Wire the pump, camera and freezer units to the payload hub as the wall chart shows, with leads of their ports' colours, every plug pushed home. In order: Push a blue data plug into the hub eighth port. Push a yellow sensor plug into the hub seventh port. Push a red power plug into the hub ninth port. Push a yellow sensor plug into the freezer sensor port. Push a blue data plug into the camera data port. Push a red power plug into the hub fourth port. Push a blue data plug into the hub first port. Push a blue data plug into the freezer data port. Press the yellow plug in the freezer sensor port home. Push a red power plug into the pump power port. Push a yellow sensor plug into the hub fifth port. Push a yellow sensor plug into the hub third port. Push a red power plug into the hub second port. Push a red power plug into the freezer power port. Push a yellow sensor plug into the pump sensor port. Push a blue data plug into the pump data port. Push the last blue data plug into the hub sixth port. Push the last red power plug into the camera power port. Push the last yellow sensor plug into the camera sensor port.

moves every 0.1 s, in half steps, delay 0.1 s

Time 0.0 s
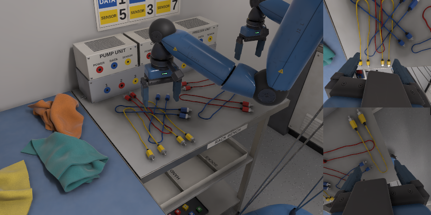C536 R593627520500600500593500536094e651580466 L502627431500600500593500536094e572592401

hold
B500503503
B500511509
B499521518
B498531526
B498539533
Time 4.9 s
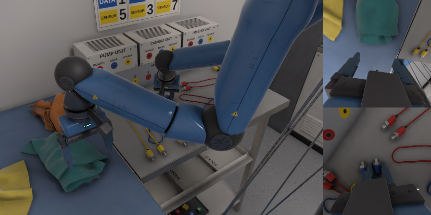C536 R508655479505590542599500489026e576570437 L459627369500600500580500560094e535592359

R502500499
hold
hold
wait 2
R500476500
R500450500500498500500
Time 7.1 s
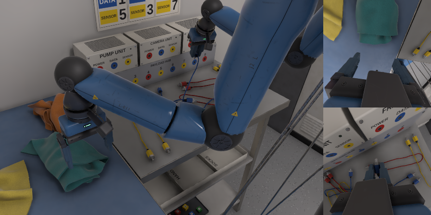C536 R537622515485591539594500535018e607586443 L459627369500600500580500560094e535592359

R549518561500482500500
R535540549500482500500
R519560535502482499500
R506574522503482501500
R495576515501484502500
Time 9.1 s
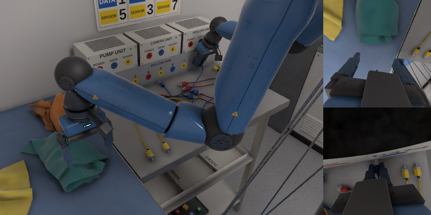C536 R543647540475590535581500559018e606580458 L459627369500600500580500560094e535592359

R482496528505500504500
R482496525
hold
R495496510503500501500
R501498502500500500500
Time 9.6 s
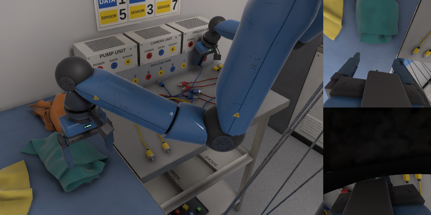C536 R542647541475590534581500559018e605578460 L459627369500600500580500560094e535592359

R500498500
R500500500
hold
hold
hold
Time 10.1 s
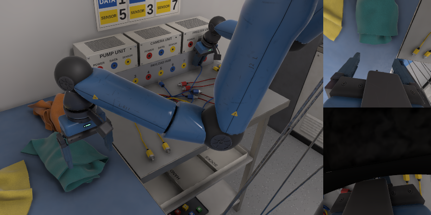C536 R542647541475590534581500559018e605579459 L459627369500600500580500560094e535592359

R500500500500500500511
hold
hold
hold
hold
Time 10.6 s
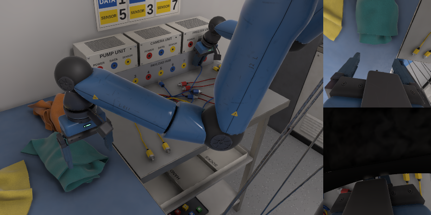C536 R542647541474590534581500559019e605579459 L459627369500600500580500560094e535592359

hold
R502496499
R506480491
R515464482
R532466483
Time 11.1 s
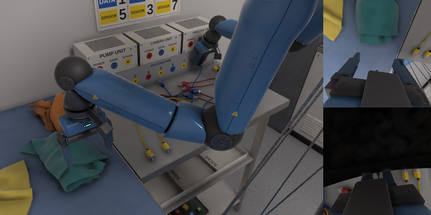C536 R542645541475590534581500559029e606580458 L459627369500600500580500560094e535592359

R547476492500500500497
R563494506
R572510517499502498500
R568518519
R557516516
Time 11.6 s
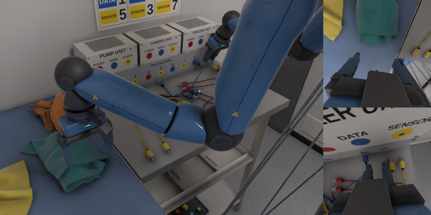C536 R556641540475591534581500559026e614585453 L459627369500600500580500560094e535592359

R545512512500502500500
R531506509
R517504504
hold
hold
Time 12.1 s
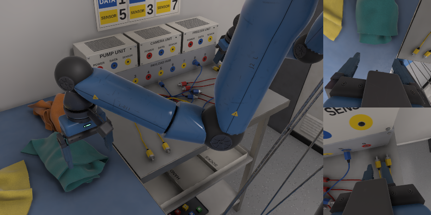C536 R567644543475591534582500558026e619586452 L459627369500600500580500560094e535592359

hold
R498514504
R494526506
R494532506
R494532506
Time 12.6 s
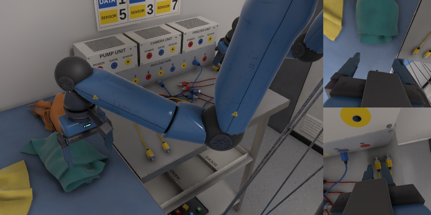C536 R566648544476591534582500558026e618585453 L459627369500600500580500560094e535592359

R498528504500498500500
R500522500
R502516499
R500510500502500499474
hold
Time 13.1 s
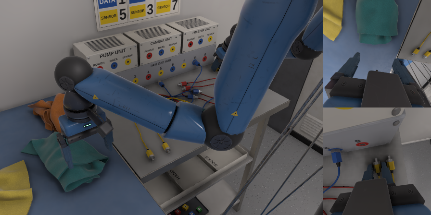C536 R566655545475591534581500559026e617584455 L459627369500600500580500560094e535592359

R500502500
hold
hold
hold
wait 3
R500474500
